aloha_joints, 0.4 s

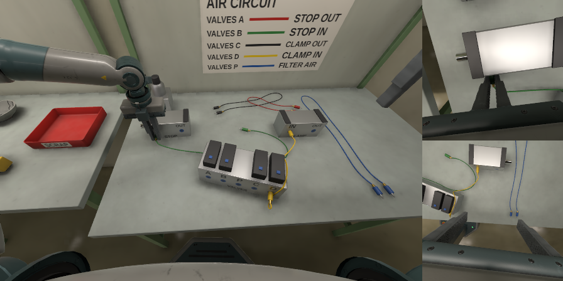R joints 133 72 -95 117 -60 115 -128, 403 -421 1125, 0 0 -100, 0 -100 0, 128. L joints 108 44 -116 116 -83 73 -105, 535 226 847, -1 0 -100, 12 -99 0, 13. Torso joints 600. Base. Camera 130 0 1320, 63 1 -77, 2 -100 0
[1.886, 0.766, -2.025, 2.030, -1.453, 1.267, -1.830, 0.10, 2.328, 1.251, -1.660, 2.041, -1.042, 2.007, -2.242, 1.00, 0.600, 0.000, 0.000, 0.000]

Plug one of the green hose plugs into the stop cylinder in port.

[1.869, 0.754, -2.022, 1.974, -1.456, 1.265, -1.868, 0.00, 2.324, 1.247, -1.662, 2.036, -1.045, 2.005, -2.244, 1.00, 0.600, 0.000, 0.000, 0.000]
